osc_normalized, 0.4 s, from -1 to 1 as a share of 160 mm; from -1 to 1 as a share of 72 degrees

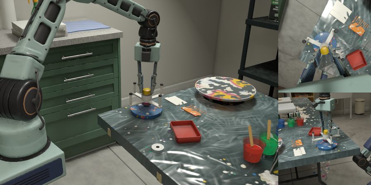R 584 70 113, 0 0 -100, 60 -80 0, 32. Camera -219 -735 592, 63 67 -40, 73 -68 1

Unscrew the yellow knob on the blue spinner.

[0.000, 0.000, 0.000, -0.002, 0.000, 0.631, 1.00]
